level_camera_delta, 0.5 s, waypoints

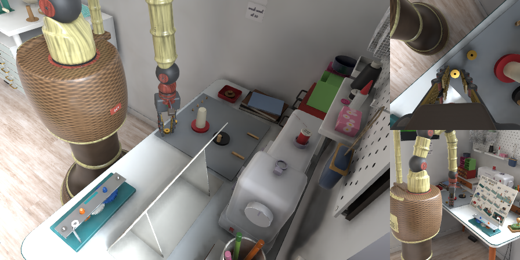R -54 760 751, 0 100 0, 96 0 29, 30. Base. Camera 1542, 6 71 70, 100 -8 0

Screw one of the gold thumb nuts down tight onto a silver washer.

R500500500500500500487
